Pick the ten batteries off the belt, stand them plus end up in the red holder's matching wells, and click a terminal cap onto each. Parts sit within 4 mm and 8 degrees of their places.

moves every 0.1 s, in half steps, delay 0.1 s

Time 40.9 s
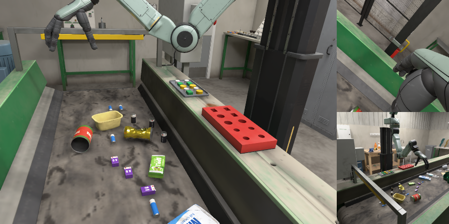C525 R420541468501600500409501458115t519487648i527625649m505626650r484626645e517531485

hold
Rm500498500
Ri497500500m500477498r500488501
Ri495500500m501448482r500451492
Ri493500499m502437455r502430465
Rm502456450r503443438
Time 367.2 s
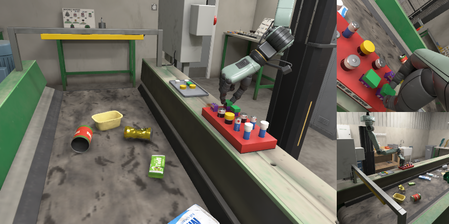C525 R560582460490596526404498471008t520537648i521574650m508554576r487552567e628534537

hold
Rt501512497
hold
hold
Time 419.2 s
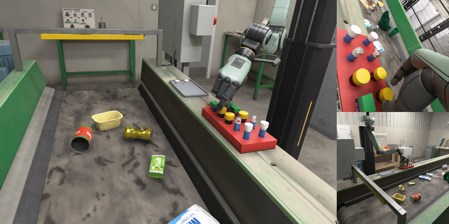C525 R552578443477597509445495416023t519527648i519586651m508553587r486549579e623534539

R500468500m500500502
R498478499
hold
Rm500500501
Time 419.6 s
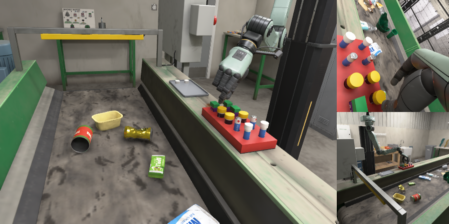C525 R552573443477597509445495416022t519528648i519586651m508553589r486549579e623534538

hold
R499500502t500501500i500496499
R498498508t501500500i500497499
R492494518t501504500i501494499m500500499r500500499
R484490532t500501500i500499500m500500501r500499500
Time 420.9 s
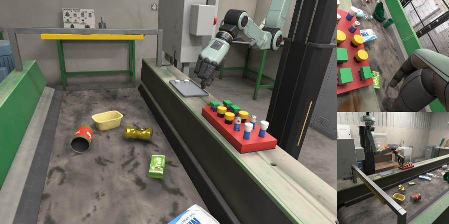C525 R539571475481597511444498417015t520532648i520580650m508552589r486549579e624538553

R476514580502502497500t500499500
R476514580
R474512579503502499500
R473510581
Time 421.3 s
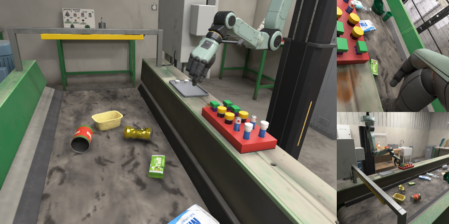C525 R533574494482598512443500418017t519531648i520581650m508552590r486549579e627539559

R476510580502504501500
R477510581
R479508582503504499500
R480508581502504501500
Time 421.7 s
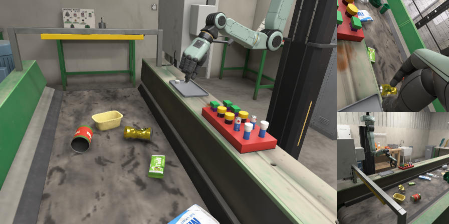C525 R528576512483598513441500419017t519531648i520581650m508552590r486549579e629540564

R479510578502504501500
R479510578502504501500
R481508579501504503500
R484510578501506503500
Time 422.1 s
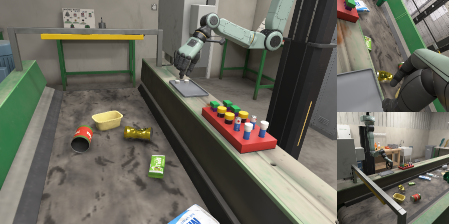C525 R523578530482597513439499421017t519531648i520581650m508552590r486549579e631540566

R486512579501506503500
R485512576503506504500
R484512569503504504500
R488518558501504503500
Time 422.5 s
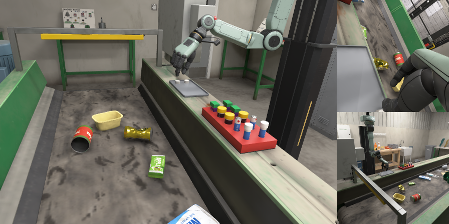C525 R519581548480597514436498423017t519531648i520581650m508552590r486549579e632540568

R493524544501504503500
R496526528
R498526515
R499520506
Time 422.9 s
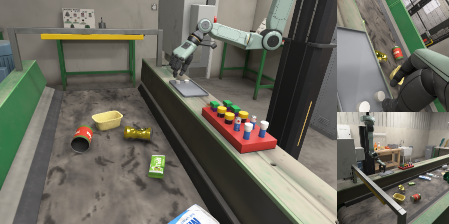C525 R518586554479597514435497424017t519531648i520581650m508552590r486549579e632540569

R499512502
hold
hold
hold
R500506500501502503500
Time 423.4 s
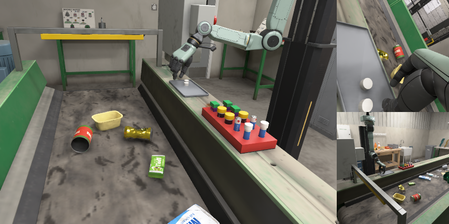C525 R518588554479597515435497424017t519531648i520581650m508552590r486549579e632540569

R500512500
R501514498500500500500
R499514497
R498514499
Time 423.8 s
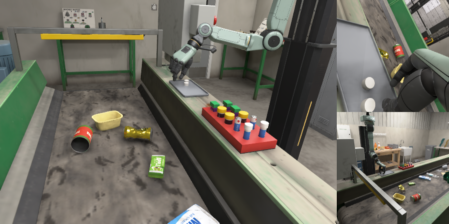C525 R518590554479597515435497424017t519531648i520581650m508552590r486549579e633540569

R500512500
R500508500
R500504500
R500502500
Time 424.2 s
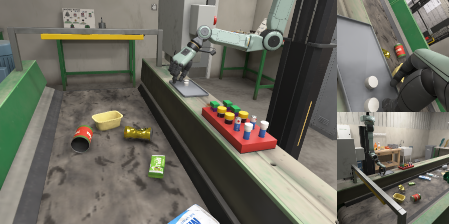C525 R518593554478597515435497424017t519531648i520581650m508552590r486549579e633540569

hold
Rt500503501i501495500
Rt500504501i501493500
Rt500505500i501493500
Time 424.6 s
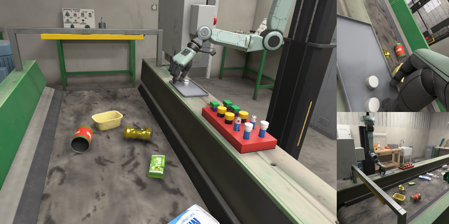C525 R518593554478596515435497424013t519532649i521577651m508552590r486549579e633540569

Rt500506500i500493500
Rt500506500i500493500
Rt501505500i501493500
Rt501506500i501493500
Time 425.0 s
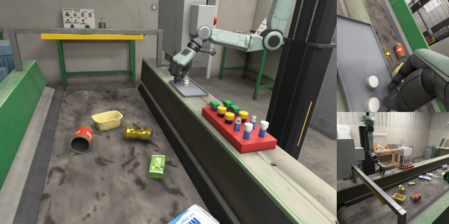C525 R518593554478596515435497424002t519539649i522568651m508552590r486549579e633540569

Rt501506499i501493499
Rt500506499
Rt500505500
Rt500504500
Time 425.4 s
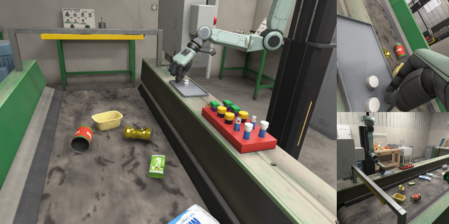C525 R518593554478596515435497424000t519545649i522562650m508552590r486549579e633540569

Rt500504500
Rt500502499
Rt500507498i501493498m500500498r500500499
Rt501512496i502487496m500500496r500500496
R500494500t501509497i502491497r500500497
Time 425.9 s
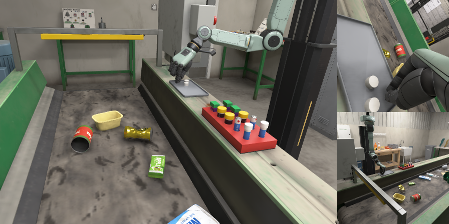C525 R518593554478596515435497424000t519548648i522562650m508552588r486549578e633540569

R502486501t501499499i500502499m501500500r501500500
R503478499t500488500i498515501m500500503r500500503
R505474498500504500500t500486500i497520501
R511476492500508500500i497519500
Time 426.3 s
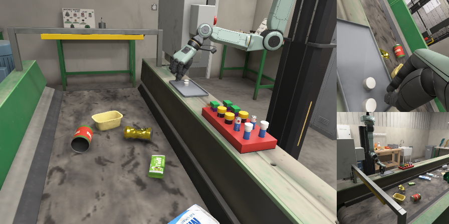C525 R519589554478596515434497425005t519537649i521572651m508552589r486549579e634540569

R519482486500514500500i499509499m500500501
R527490481500518500500
R532496479500520500500
R529500482500518500500
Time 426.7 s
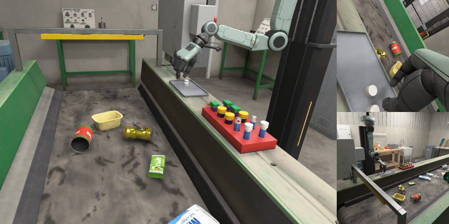C525 R525586550481596518424497435016t519532649i520580650m508552590r486549579e641541569

R524506486500516500500
R518510489500512500500
R511508492500506500500
R505506496500504500500
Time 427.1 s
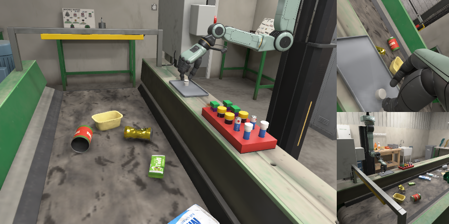C525 R529587548482596519419497442016t519531649i520580650m508552590r486549579e646540569

R501502498
hold
hold
R500506500
R500512500499498497500
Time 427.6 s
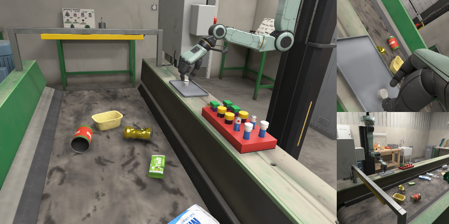C525 R529588547483597520418497443016t519531649i520580650m508552590r486549579e646540569

R500514500
R500514500500500500500
R502514501
R503512499
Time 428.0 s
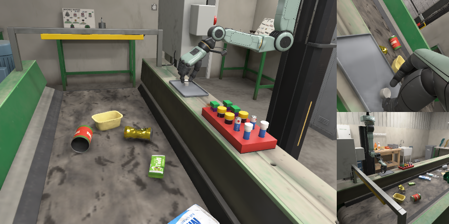C525 R529591547483597519418498442016t519531649i520580650m508552590r486549579e646540569

R501510498
R500506500
R499504502
R500502500
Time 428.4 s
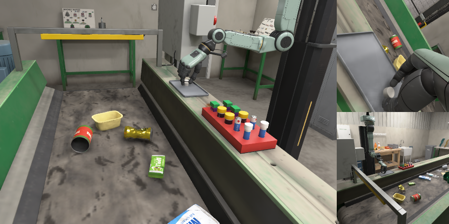C525 R529593547483597519419497442016t519531649i520580650m508552590r486549579e646540569

hold
Rt500504500i500497500
Rt500506500i500496500
Ri500496500
Rt501505500i501496500
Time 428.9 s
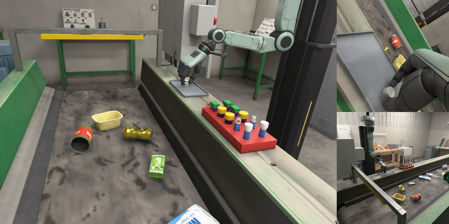C525 R529593547483597519418498442011t519535649i521578650m508552590r486549579e646540569

Rt501505500i501495500
Rt501504499i500497499m500500499
Rt502509497i501492497m500500497r500500498
Rt502515495i502487495m500500496r500500496
Rt502510497i501491497m500500496
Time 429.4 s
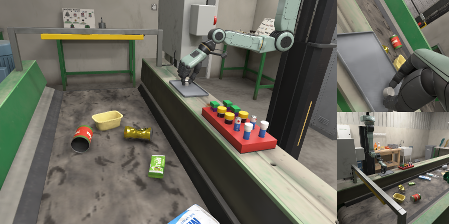C525 R529593547483597519419498442007t519537648i521575650m508553588r486549578e646540569

Rt501505499i500495499m500500496r500500497
Rm500500496r500500497
Rm500500496r500501497
Rm500500496r500501497
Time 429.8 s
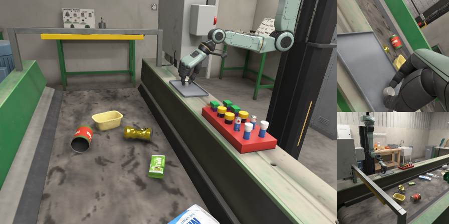C525 R529593547483597519419498442008t519538648i521576650m508553582r486549573e646540569

R500500500m500500496r500501497
R500496500
R498488499m500501498r500501497
R499480497
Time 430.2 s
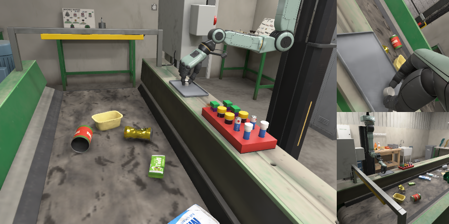C525 R529592547483597519419498442008t519537648i521576650m508553578r486550570e646540569

R501476494500498500500
R502474485
R502470471498498499500
R503468458498496499500
